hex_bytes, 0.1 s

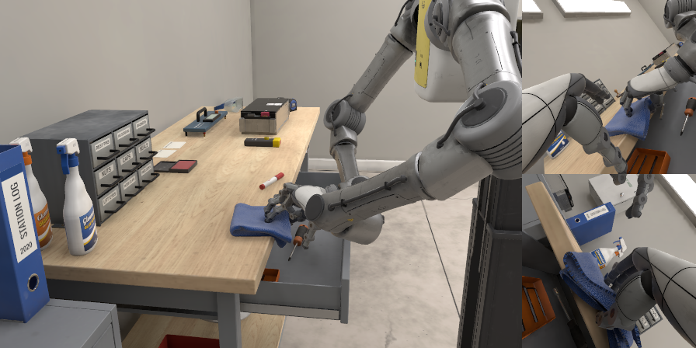R 22 521 1189, -77 60 22, -63 -65 -43, 37, tips 13 17 134, 26 71 137, 7 69 135, -11 44 71. L 71 459 1040, -34 74 58, 38 67 -64, 104, tips 9 10 133, 26 -112 135, 7 -112 135, -11 -44 71. Camera 688, -1 32 95, 100 3 0

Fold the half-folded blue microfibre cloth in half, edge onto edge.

7F280B7EA7E07CB770C2C80D8757E68037BA7EC8007BD7E78008007EE800800800800800800000800800800800800800800800800800800800
